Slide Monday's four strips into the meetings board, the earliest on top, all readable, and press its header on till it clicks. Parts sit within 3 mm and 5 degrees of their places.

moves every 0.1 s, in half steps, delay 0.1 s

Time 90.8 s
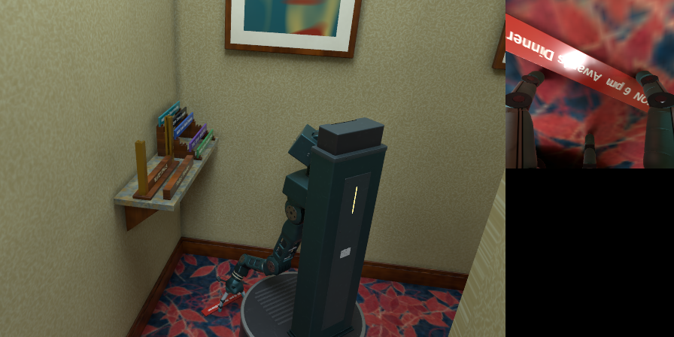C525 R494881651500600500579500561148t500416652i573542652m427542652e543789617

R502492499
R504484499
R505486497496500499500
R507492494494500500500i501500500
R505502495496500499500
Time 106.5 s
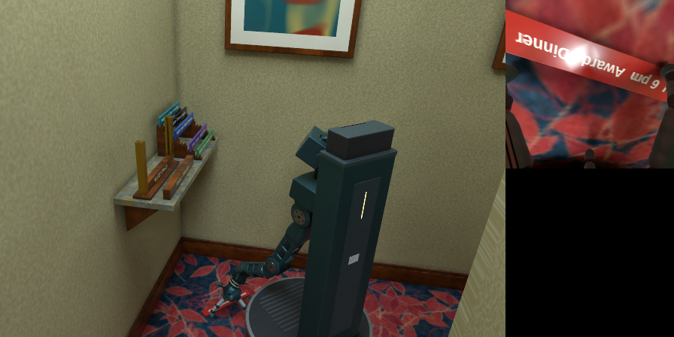C525 R492884640504600499589497545148t500392635i594555637m406554638e542785612

Ri501500500
hold
hold
hold
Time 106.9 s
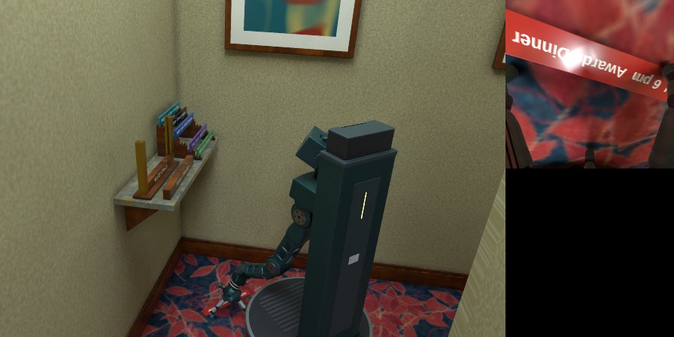C525 R492885640504600501589496545148t500392635i597556636m406554638e542785611

Ri498499502
Ri497498502
R504504499
R502504501i496498503
R502506499i497498502
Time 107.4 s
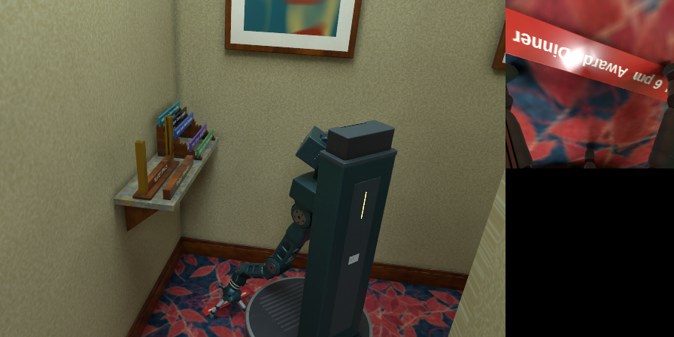C525 R492885640504600501589496545148t500392635i596555636m406554638e542785612

hold
R503506497
hold
hold
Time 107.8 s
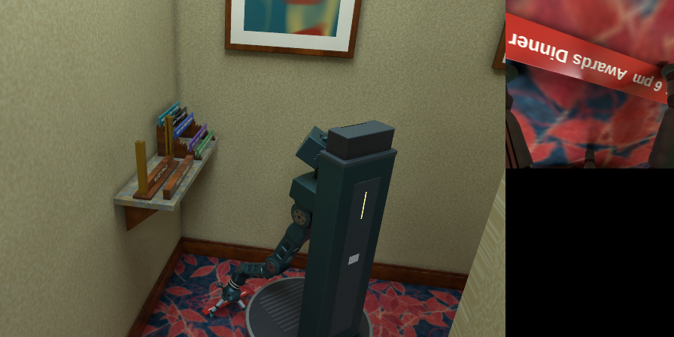C525 R492885641504600502590496544148t500392635i595555637m406554638e541785612

hold
hold
R508506492487500499500
hold
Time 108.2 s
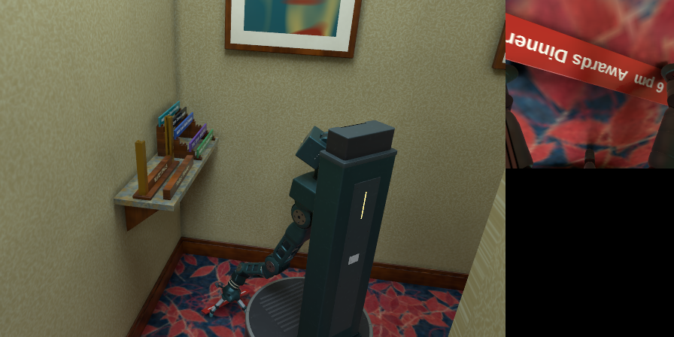C525 R492885641503600501589496544148t500392635i595555637m406554638e541785613

Ri497498502
hold
R506508492
R504506493487504499500
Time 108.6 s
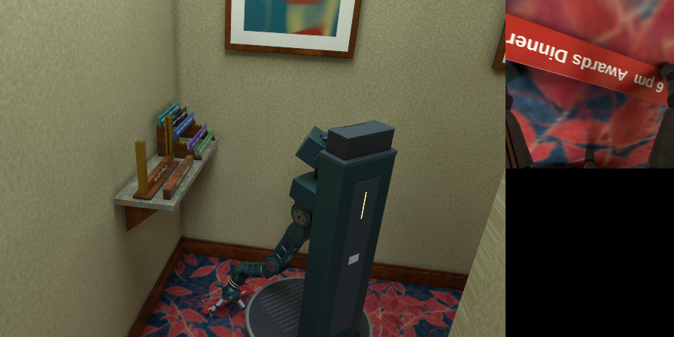C525 R492885641503600501590496544148t500392635i595555637m406554638e541784613

R502506491487506499500
R502506491489506499500
R504506491489504499500
hold
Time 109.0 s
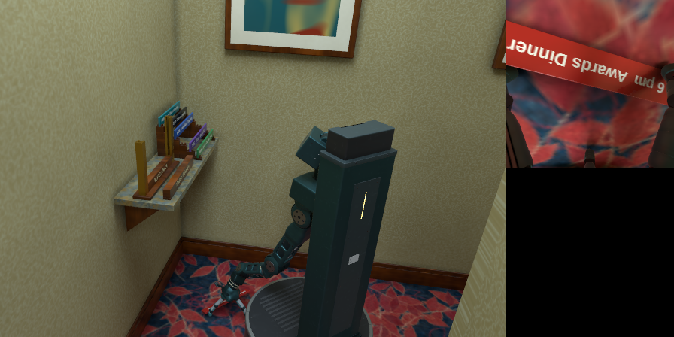C525 R491885641504600501591496541148t500392635i595555637m406554638e541784613

hold
hold
R504506493488500501500
R502504493486502502500
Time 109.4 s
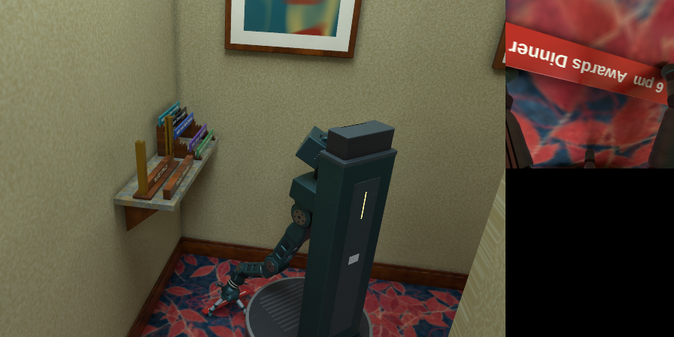C525 R490885641503600500591497541148t500392635i595555637m406554638e541784613

R502504493486502502500
R504504493486502502500
hold
R506506490486502502500
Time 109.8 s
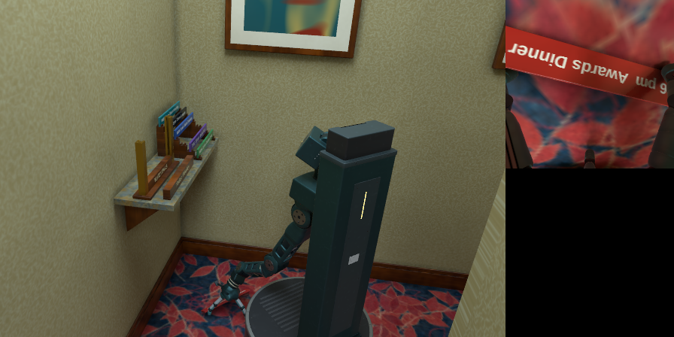C525 R490884642502600498592499539148t500392635i595555637m406554638e540784614

R506506490
R508506490488500501500
Ri496498503
hold
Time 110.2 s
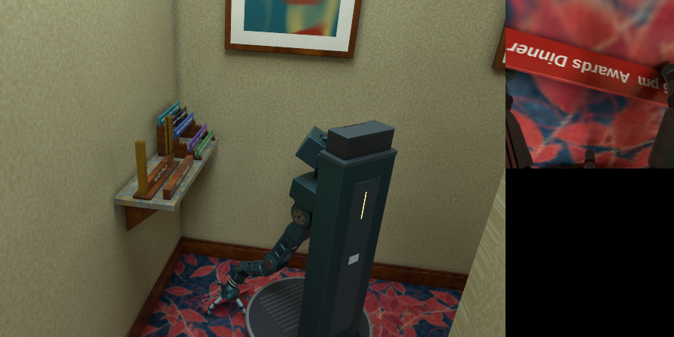C525 R489884642501600497592500540148t500392635i595555637m406554638e540783615

hold
R506506490490504501500
R503504489490506501500
R501504489490508501500i495497504
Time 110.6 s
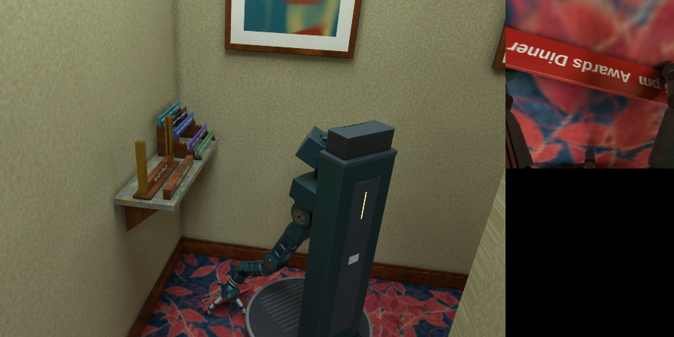C525 R489884642500600497592501538148t500392635i596555636m406554638e539783615

R502504491490508501500
R502502493i494497504
R503498495492504502500
R502498499494502502500t500500501i493496505
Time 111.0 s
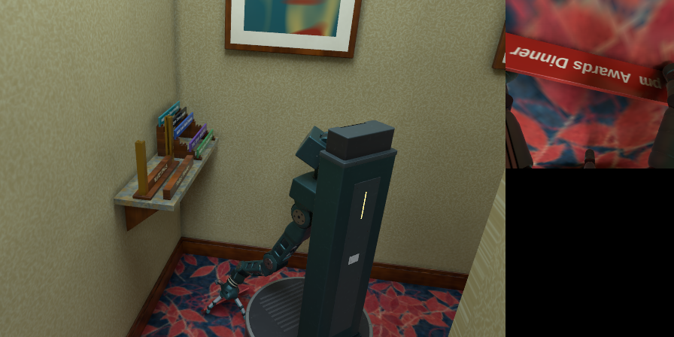C525 R488884642499600496593502536148t500392635i595555637m406554638e540783615

R502498501
R501498502496498499500
R499498502i496498502
R497496505498496501500i497498502
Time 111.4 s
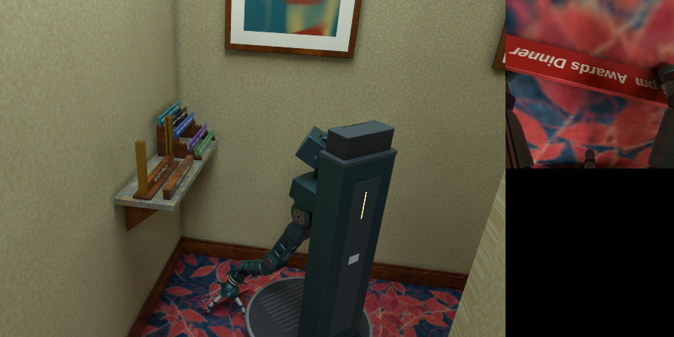C525 R488883643499600495593502537148t500392636i592553639m406554638e539783616

R498496507i499499501
Ri501500500
Ri503502498
Ri504502497
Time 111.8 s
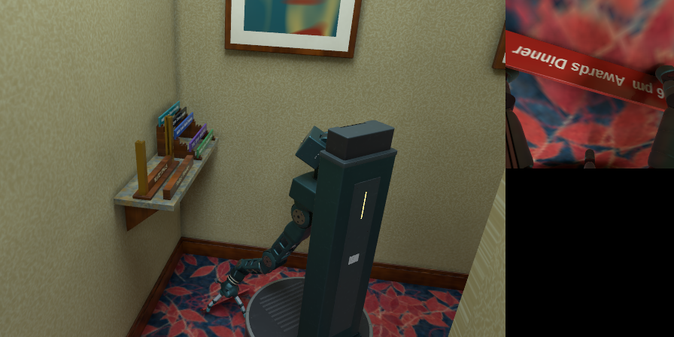C525 R488883644499600494592503538148t500392636i592553639m406554638e538782617

Ri503502498
hold
hold
R500494500499500498500
R504490501499502496500
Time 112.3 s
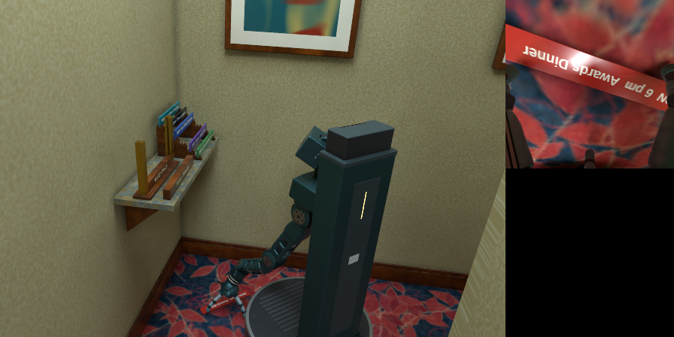C525 R488882644499600494593503538148t500392636i595555637m406554638e538782617

R518490504501502496500
R531494506
R539500508501500496500
R538504511501500496500
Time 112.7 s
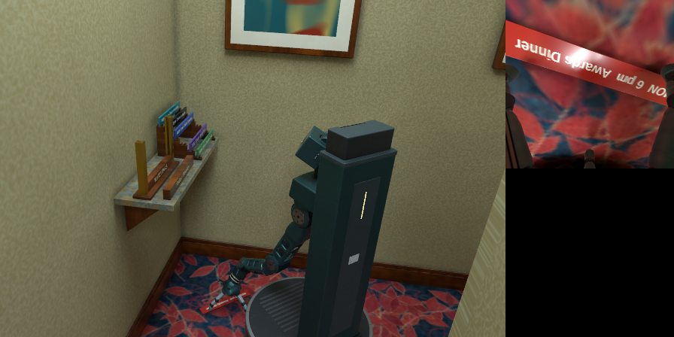C525 R493881645502600494593500537148t500392636i595555637m406554638e543785614

R529506509
R520508505501500498500
R511510501
R502510499
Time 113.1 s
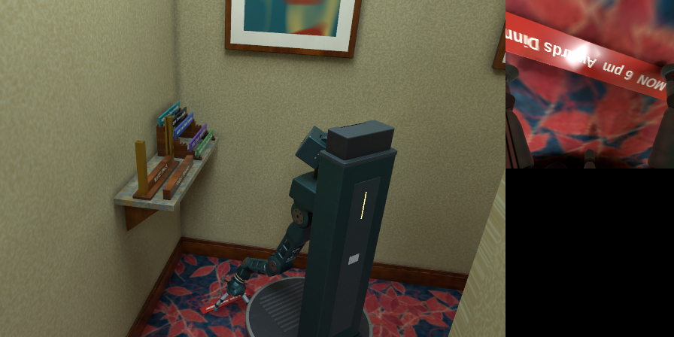C525 R498883646504600495593498537148t500392636i595555637m406554638e545785614

R498510501
R499512498
R501512498
R501514498
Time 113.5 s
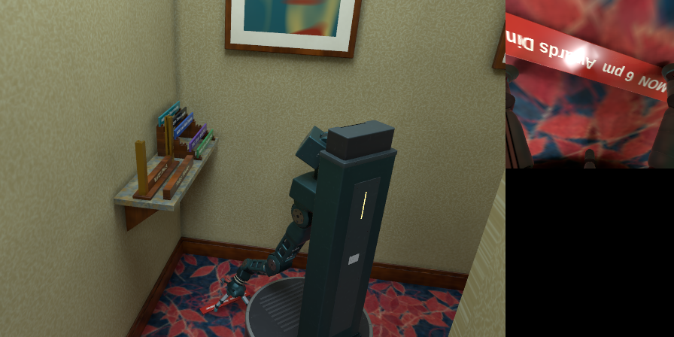C525 R497884646504600497593497536148t500392636i596555636m406554638e544785615

hold
R501508498
Ri497498502
R505506497
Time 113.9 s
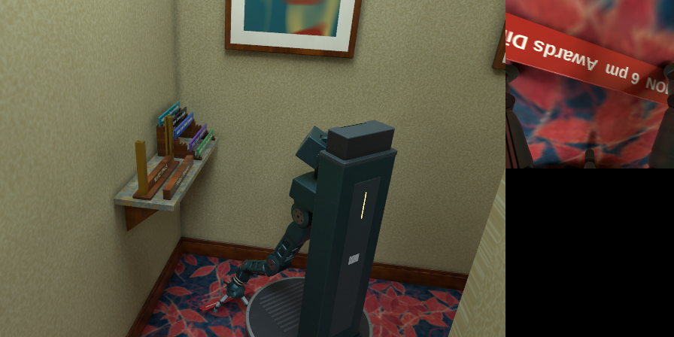C525 R497885647504600499593497537148t500392636i597556636m406554638e543784615

R505506497490500503500i496498503
hold
R506504490i496498503
R508504490
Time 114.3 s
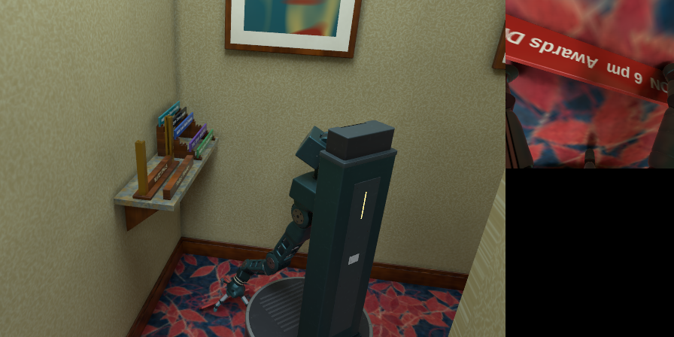C525 R496885648503600499593498537148t500392636i596556636m406554638e542784617

Ri495497503
hold
Ri495497503
R504504491490506501500i495497503
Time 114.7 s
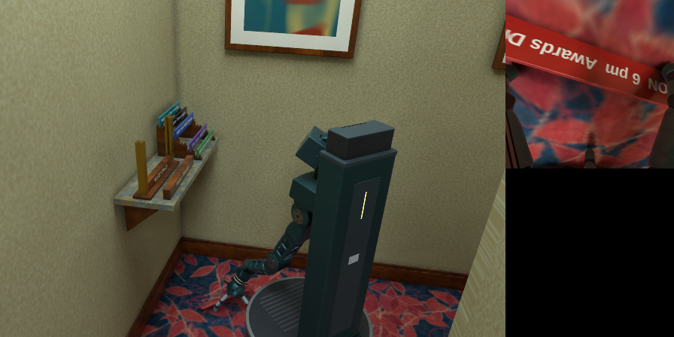C525 R497885648503600499593498538148t500392636i595555637m406554638e543784617

R499502490488508501500
R497502490486510504500
R498502492486508504500
R498502492486508504500
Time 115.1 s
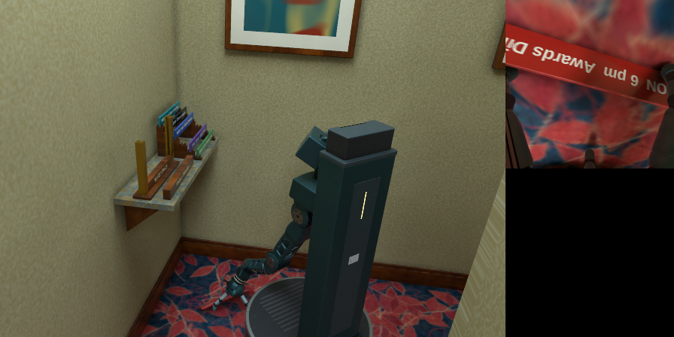C525 R495884649501600496594501533148t500392636i595555637m406554638e542783618

R499502490486508504500
R501502489488506503500
R504502491
Ri499499501
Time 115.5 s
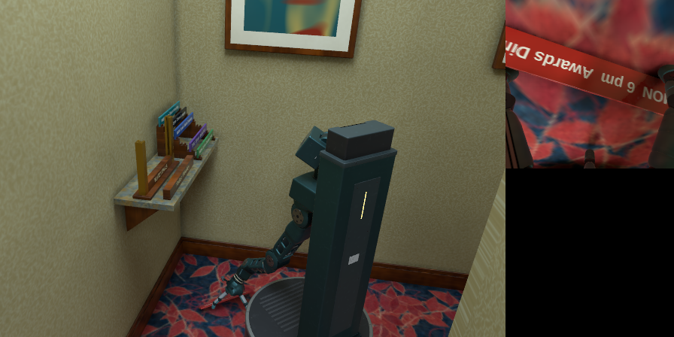C525 R494884648499600493595503530148t500392636i592553639m406554638e542783619

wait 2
Ri499500500
R503498495
R500482494496498501500
R500464492498494501500i501500500
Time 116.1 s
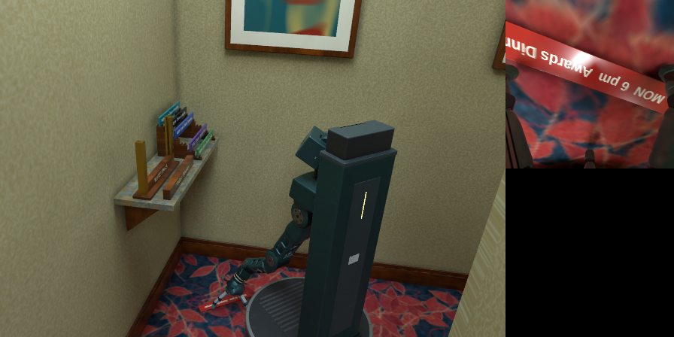C525 R495883647499600491595504530148t500392636i593553639m406554638e543783617

R495460491502484501500i502501499
R493470488504472501500i503501498
R492480486506466500500
R492484484506464500500
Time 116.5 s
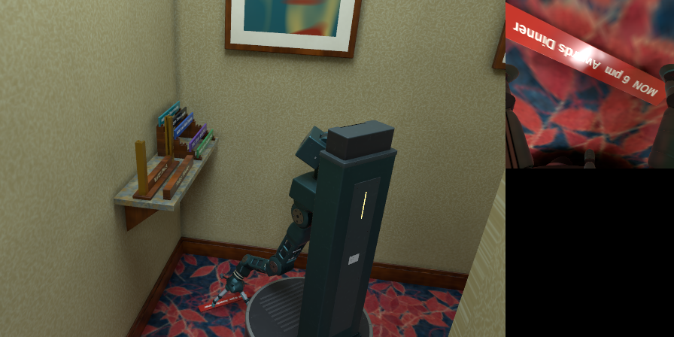C525 R494876645499600493590504543148t500392636i594554638m406554638e546786612

R493486481506464500500
R491486482507464502500
R491486482507464502500
R491486484506464500500
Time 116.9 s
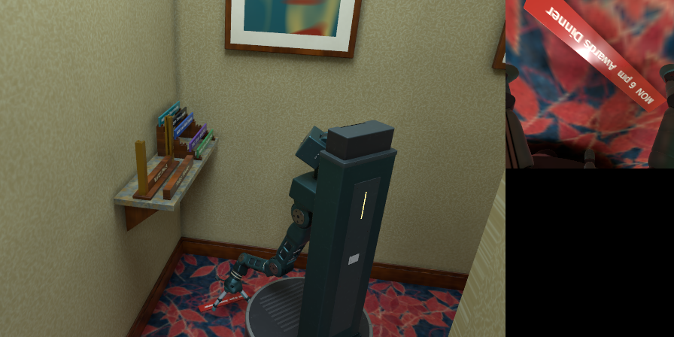C525 R492873642499600499576502565148t500392636i594554638m406554638e545786610

R490486484506466500500
R490486486506470500500
R493490489506476500500
R496494493504482501500
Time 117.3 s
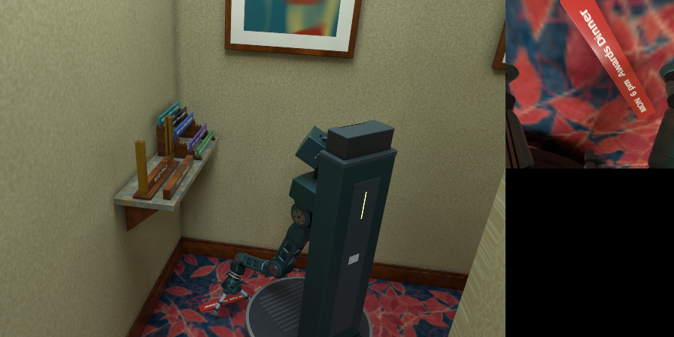C525 R490871639499600503559498580148t500392636i594554638m406554638e545786608

R498498494
hold
hold
hold
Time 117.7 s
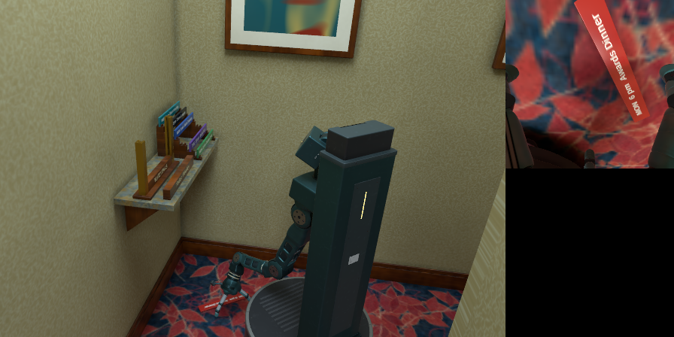C525 R490870638498600505555497584148t500392636i594554638m406554638e545787608

Rt500501500i500500501m500500501
Rt500506506i495497505m505497505
Rt500513511i487493510m513493510
Rt500515512i482489513m518489513
Rt500517511i485491510m515491510
Ri489494506m511494506
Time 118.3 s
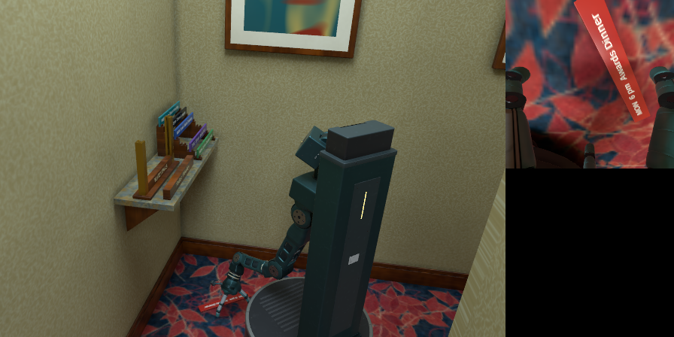C525 R490870638498600505555497584148t500406647i581547648m419547648e545787608

hold
hold
Rt500502501
Rt500501500 B504500500
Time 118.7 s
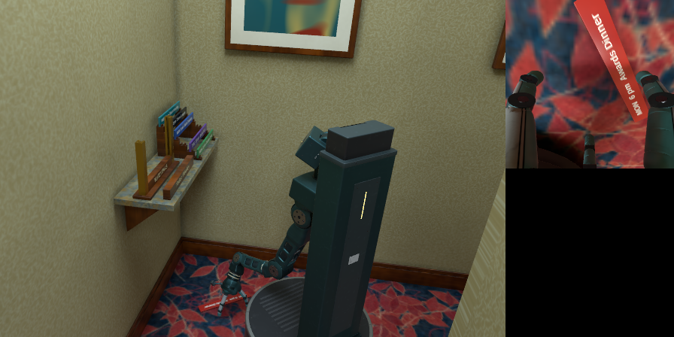C525 R490870638498600505555497584148t500415652i573542652m427542652e545787608

B516500500
B531500500
B539500500
B535500500
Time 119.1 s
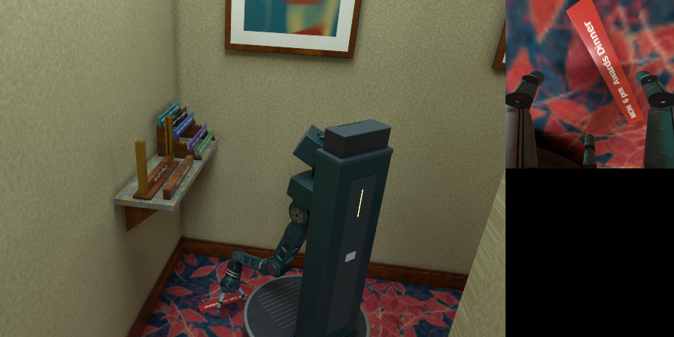C525 R485870645498600505555497584148t500416652i573542652m427542652e539787617

R500498500 B521500500
hold
hold
hold
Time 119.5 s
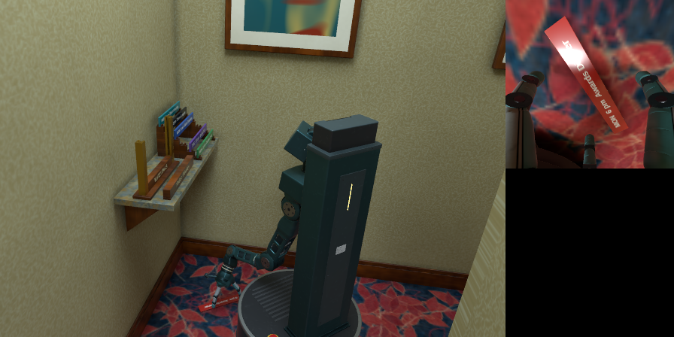C525 R481870651498600504555497584148t500416652i573542652m427542652e536787621

hold
hold
R502508501t500501500i498499500m502499500
R504516501t500507500i493496500m507496500
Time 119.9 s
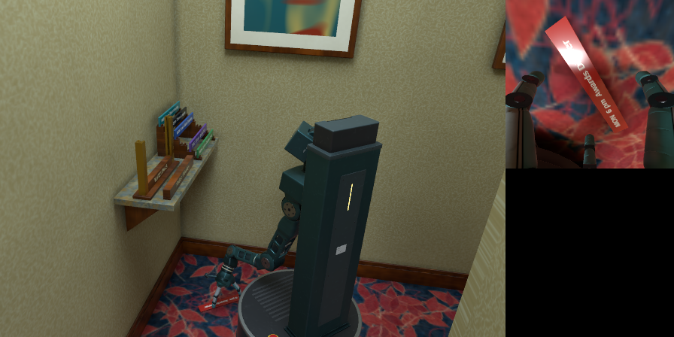C525 R481870651498600505555497584148t500416652i573542652m427542652e536787621

R507520502t500512500i489494500m511494500
R507520502500498500500t500511500i489494500m511494500
R505520503t500509500i490494500m510494500
R504518501t500506500i490494500m511494500
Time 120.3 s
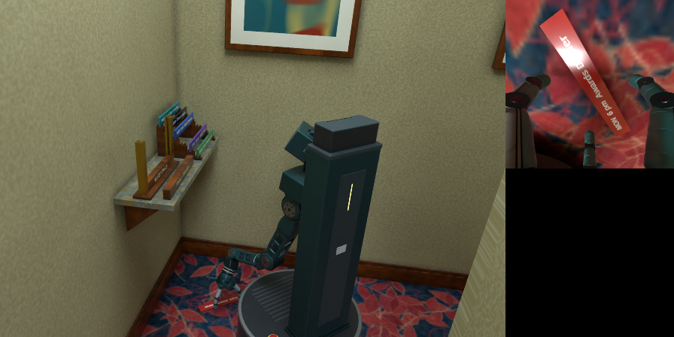C525 R483874651498600504554497584126t500428653i561535652m439535652e535786623

R504518501t500505500i489494500m511494500
R507518502t500505500i490494500m511494500
R505512503t500507500i489494500m511494500
Rt500508500i489494500m511494500
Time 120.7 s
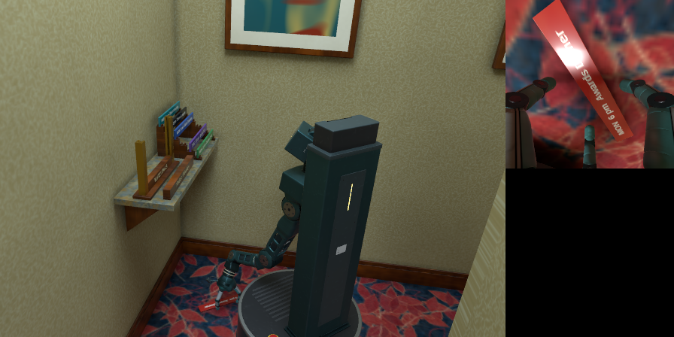C525 R484878652498600504554497584102t500435653i549528652m451528652e534785624

Rt500509500i490494500m510494500
Rt500509500i490494500m510494500
Rt500509500i490494500m510494500
Rt500509500i496498500m504498500
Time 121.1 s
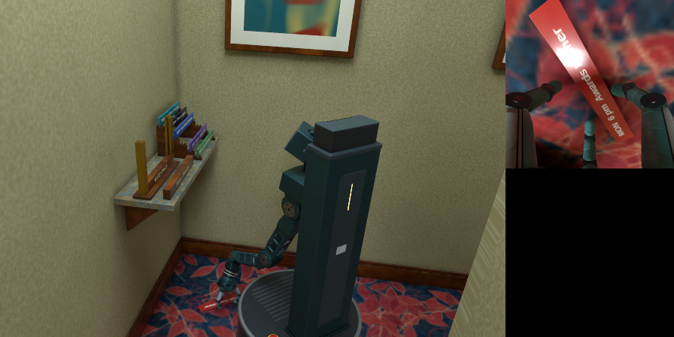C525 R484878652498600504554497584076t500446653i537521652m464521652e534785624

Rt500511500i496497500m504498500
Rt500512500
Rt500503499i495497499m505497499
Rt500513497i482490494m518490494
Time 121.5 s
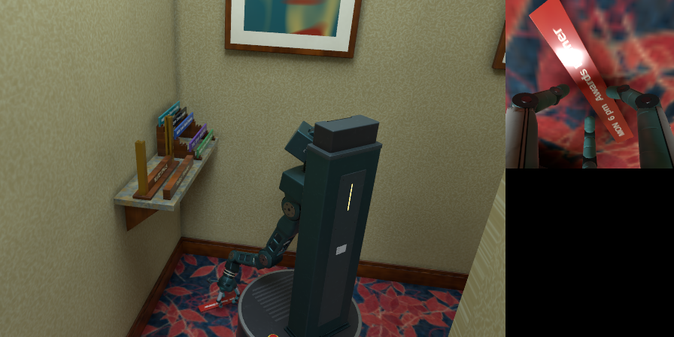C525 R484878652498600504554497584059t500460653i532518652m468518652e534785624

Rt500504500i498499500m502499500
R498504499500504500500
R498506499500506500500t500498501i505503502m495503502
R498506499t500502500i503502501m497502501
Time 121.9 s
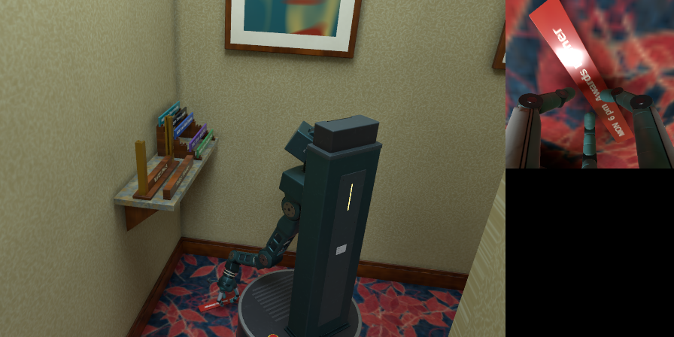C525 R484879652498600504555497583049t500464652i527516652m473516652e534785624

R498506499
Rt500502500
hold
hold
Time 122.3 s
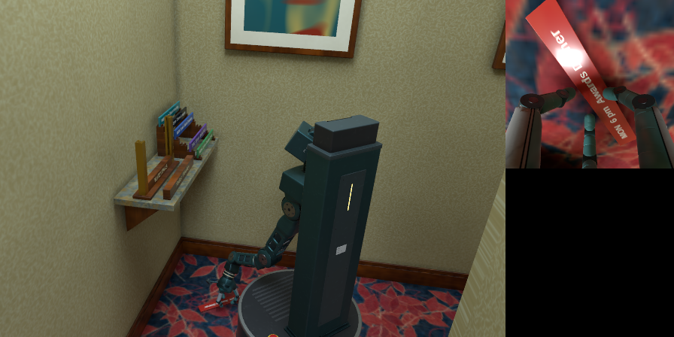C525 R483880651498600505556497583050t500466652i528516652m472516652e533785625

R500500500500498500500t500497500i503502500m497502500
R500500500500496500500
hold
hold
R498504501
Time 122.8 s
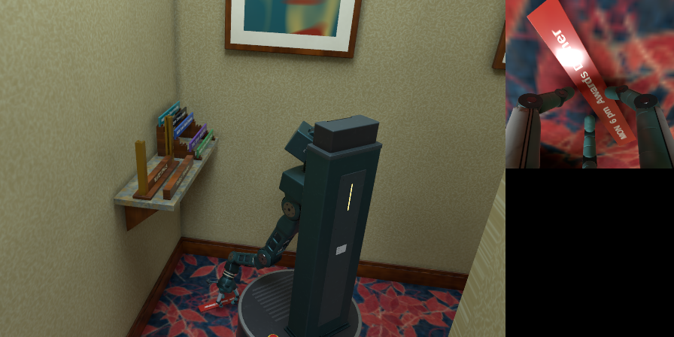C525 R483880651498600505555497584056t500464652i531518652m469518652e533785625

R498506501
R498508501
R502508499
R504510499
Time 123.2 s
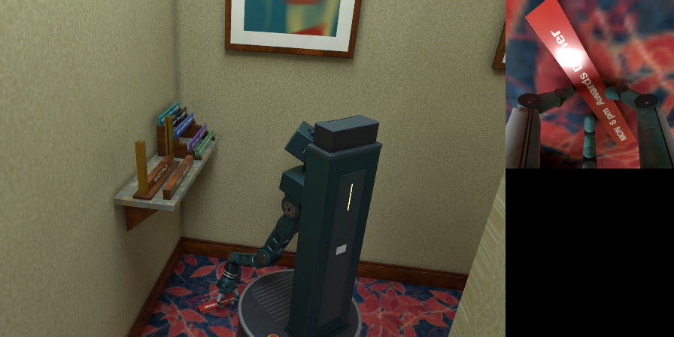C525 R483880652498600505555497583055t500464652i530517651m469518652e532784626

R506510500i502501502
R508510498i503502502
R508510498i504502503
Ri505503503
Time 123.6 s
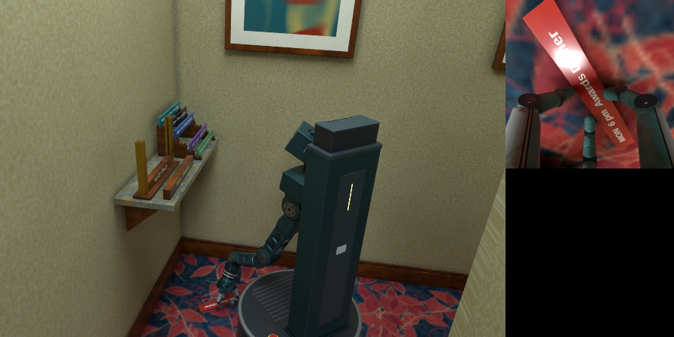C525 R483881652497600506555497584054t500464652i528516651m469518652e532784626

Ri506503503
Ri507504504
hold
Ri508505504
R508508498i509505504
R506506498i510506504
R502506501i510506504
R502506506i510506504
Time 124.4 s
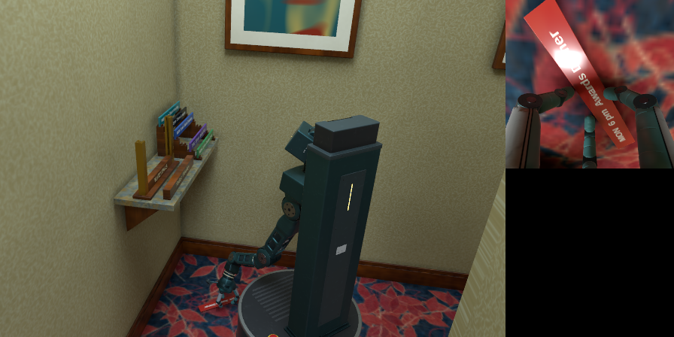C525 R483880652497600506555497584055t500464652i530517652m469518652e532784626

R502506506i510506503
R500500506i498499499
Ri494497497
hold
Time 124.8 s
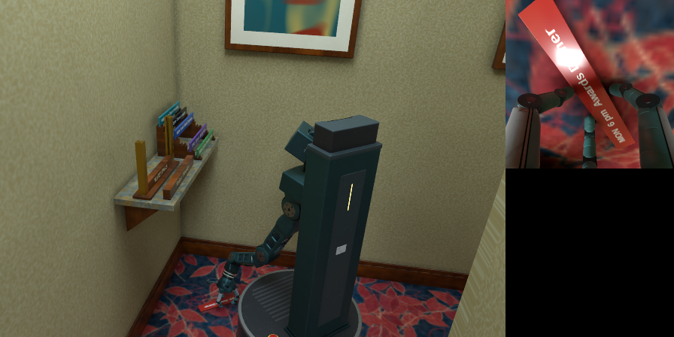C525 R483881653498600505555497584060t500463652i535520654m469518652e530783628

hold
R498482501t500497500i501501500m497502500
R498464501t500491500i507504500m492505500
R494460500509506502500t500486500i511507500m488507500
